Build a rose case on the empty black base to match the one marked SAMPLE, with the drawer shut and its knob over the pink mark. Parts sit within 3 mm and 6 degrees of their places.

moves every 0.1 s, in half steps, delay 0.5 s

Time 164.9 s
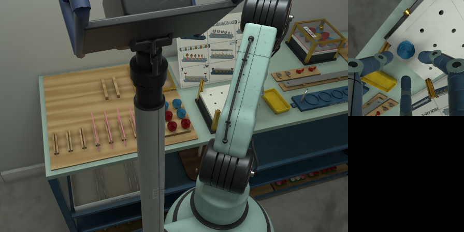C549 R588716474500600501446499584046t500469647i527515647m473516647e559597414

R486498497
R471496492
R451494485
R437494482497500500500
R422496477
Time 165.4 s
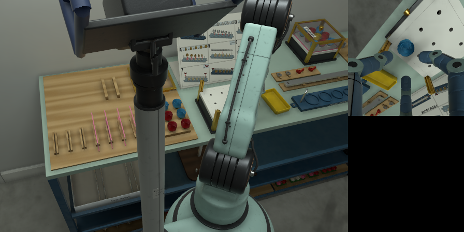C549 R588715474500600501446499584046t500469647i527515647m473516647e559597414

R412498475
R406498472
R405500470
R407502469
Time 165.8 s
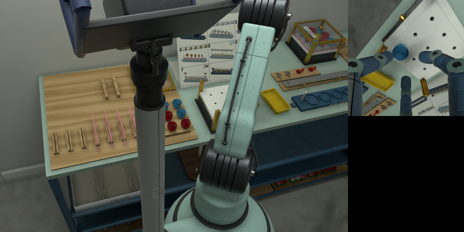C549 R582714473500600501446499584046t500469647i527515647m473516647e556595412

R409506469
R411514470
R415522472
R416530474
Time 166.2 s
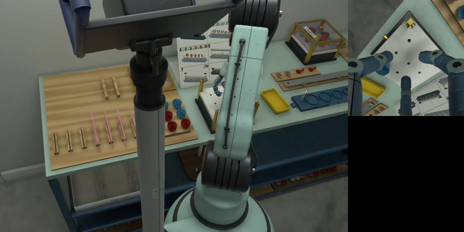C549 R564714467501600500446501584046t500469647i527516647m473516647e549591406

R416538474
R419548474
R426554478
R443556482
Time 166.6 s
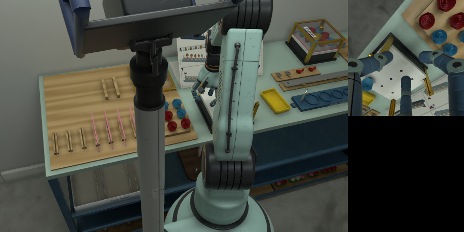C549 R542716459501600500446501584046t500469647i527516647m473516647e541589401

R461556487
R478548490
R490534495
R496518498
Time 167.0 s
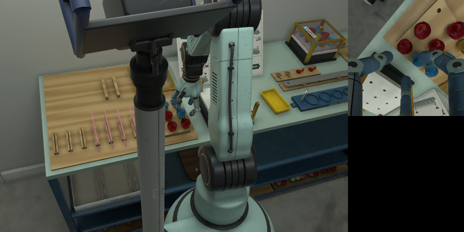C549 R526723454501600500446501584046t500469647i527516647m473516647e536590404

hold
hold
hold
R500510500
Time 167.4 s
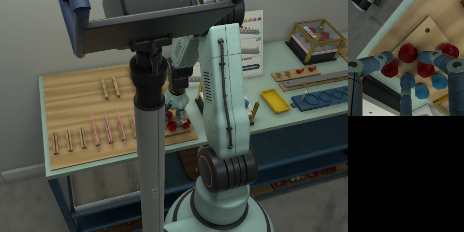C549 R517736451501600499446501584046t500469647i527516647m473516647e529597413

R500520503
R500526503
R501526501
R500526500
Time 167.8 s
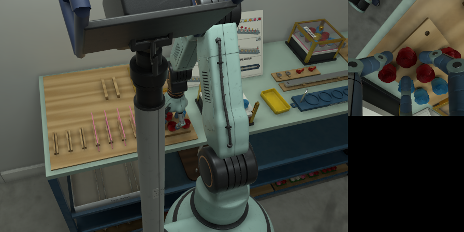C549 R516737450500600500446500584046t500469647i527516647m473516647e529597413

R499524501
hold
R500504500
hold
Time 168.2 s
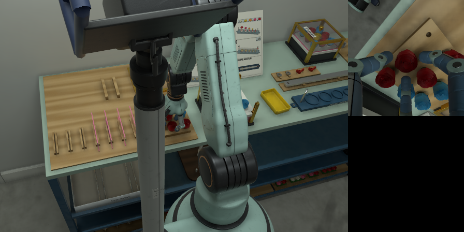C549 R517742451500600499446501584046t500469647i527516647m473516647e528600417

hold
Rt500505500i496498500m504497500
hold
Rt500505500i496497500m504497500
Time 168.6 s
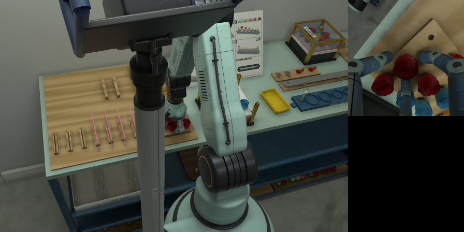C549 R516745451500600499446501584046t500469647i527516647m473516647e527602420

Rt500505500i496497500m505498500
Rt500505500i496497500m505498500
Rt500505500i496498500m505498500
Rt500502499i498499499m502498499
Rt500505498i493497497m506496497
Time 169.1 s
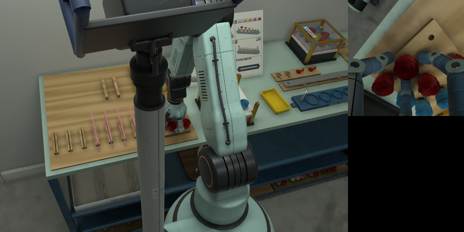C549 R516746451500600500446500584040t500473647i524514647m475514647e527602420

Rt500507497i491495496m509494496
Rm509495496
hold
hold
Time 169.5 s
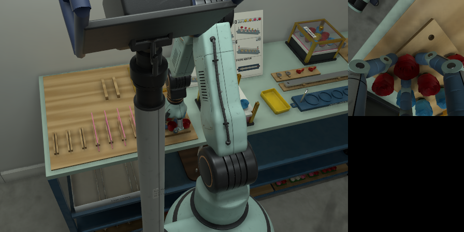C549 R516745451500600500446500584032t500477647i521512647m479512647e527602420

R500490500
R500480500
R500476500
R501476501
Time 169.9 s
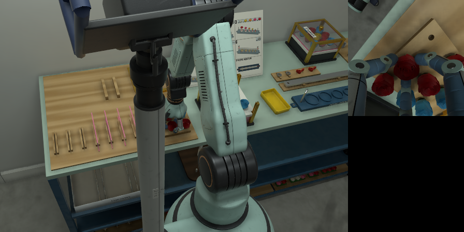C549 R516745451500600500446500584031t500477647i520512646m480512647e527602420

R501474501
R500470500
R503456500
R508442503
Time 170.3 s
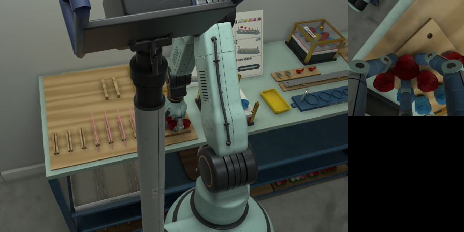C549 R516742451500600500446500584031t500477647i521512646m480512647e528600417

R521432508
R536430513
R552434518
R561444520
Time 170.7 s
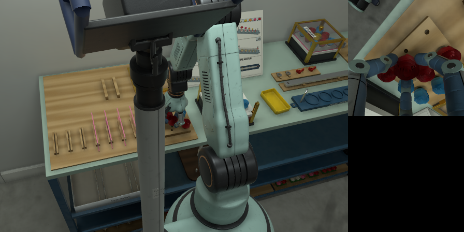C549 R517736451500600500446500584031t500477647i521512646m480512647e529597414

R573458523
R580472525
R582484525
R580488525
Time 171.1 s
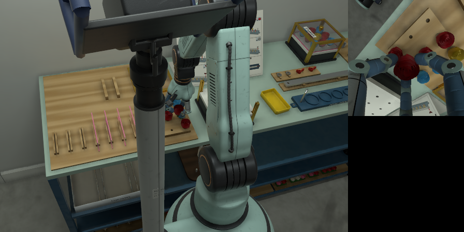C549 R522722453500600500446500584031t500477647i521512646m480512647e534590403

R581492524
R581494524
R582498525
R581502526501500499500
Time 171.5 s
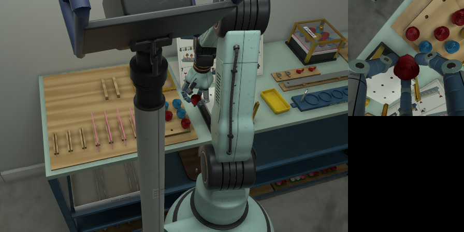C549 R540713459499600500446500584031t500477647i521512646m480512647e541588399

R580510525
R574520522
R556534517
R535544512
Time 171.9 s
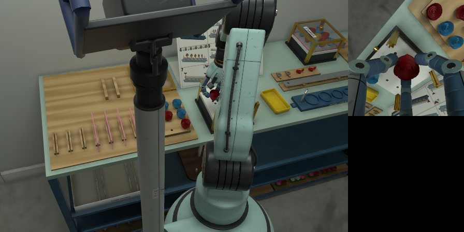C549 R556711464499600499446500584031t500477647i521512646m480512647e545589402

R518542505
R506532500
R501516499
hold
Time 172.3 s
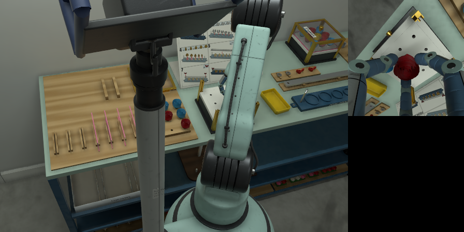C549 R573716470499600500446500584031t500477647i521512646m480512647e553593410

hold
hold
R500512500
R500524500
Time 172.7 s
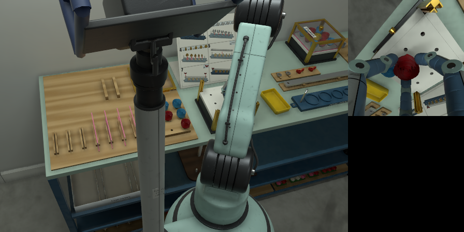C549 R576723470500600500446500584031t500477647i521512646m480512647e555596414

R501530501
R501528501
R500518500
R500506500
hold
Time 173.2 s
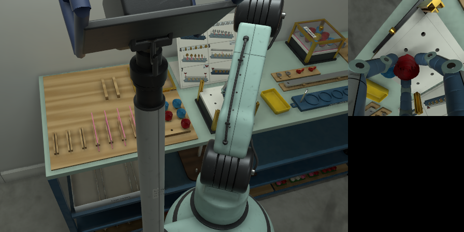C549 R576724470500600500446500584031t500477647i521512646m480512647e555597415

hold
R500500500
R500504500
R499510499
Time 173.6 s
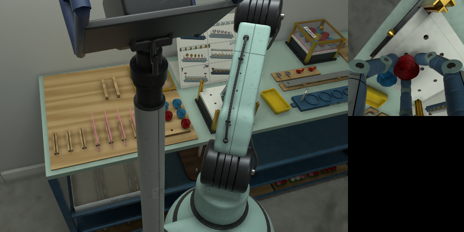C549 R576729470500600500446500584030t500477647i521512646m480512646e556600419

R499512499
R500512500
R500512500
R500510500
R500510500
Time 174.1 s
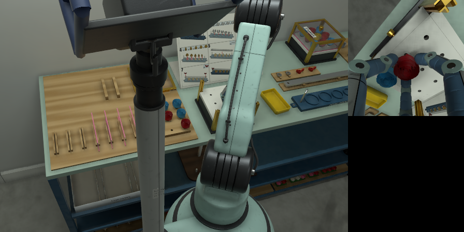C549 R576730470500600500446500584030t500477647i521512646m480512646e556600419

R500510500
R500508500
R500500500
hold
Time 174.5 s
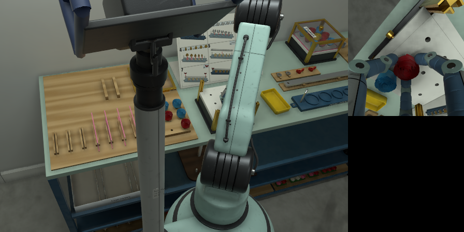C549 R576733470500600500446500584030t500477647i521512646m480512646e557601421

hold
hold
hold
hold
Rt500505497i494496497m506496497
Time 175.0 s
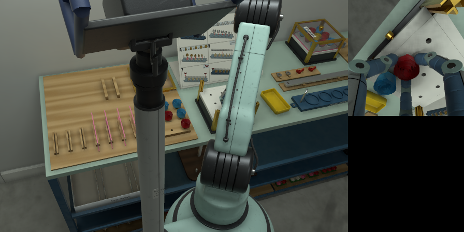C549 R576734470500600500446500584030t500478647i521512646m480512646e557602421

Rt500502499i497498499m503498499
Rt500499500i501500500m499500500
Rt500497500i502502500m498502500
Rt500496500i503502500m497502500
hold
Rt500498500
Rt500499500
Rt500503500i497499500m503498500
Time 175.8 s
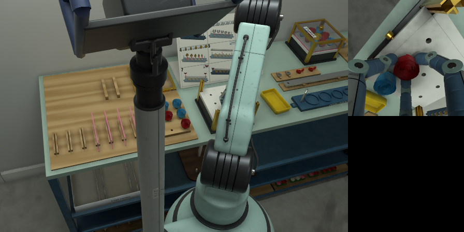C549 R576734470500600500446500584033t500476647i522512646m479512647e557602421

R500488500t500505500i492495500m504497500
R500476500t500499500i501500500m499500500
R500470500
R500468500i504502500m498502500
R501460501t500497500i503502500m497502500
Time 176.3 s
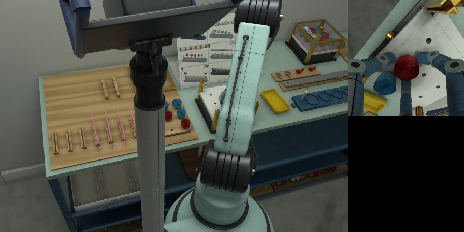C549 R576734470500600500446500584039t500473646i524514646m476514647e557602421

R501452501t500497500i503502500m497502500
R503448500
R501450499
R501466499
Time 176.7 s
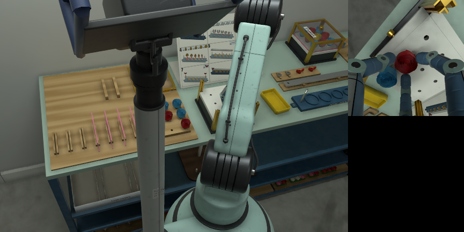C549 R576729470500600500446500584038t500473647i523513647m476513647e556600419

R500488500
hold
hold
R487498495
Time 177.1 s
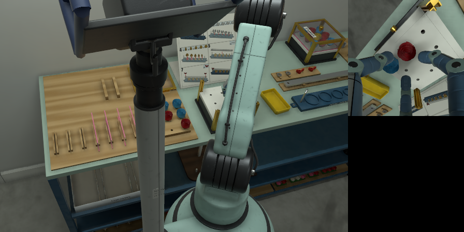C549 R576717470500600500446500584045t500470647i527515647m474515647e554594411

R473494492
R457494488
R443494485t500499500
R429496478
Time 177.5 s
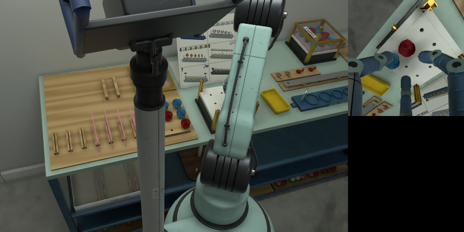C549 R576715470500600500446500584045t500469647i527515647m473515647e554594411

R419498474
R412500472
R413506473
R418524475
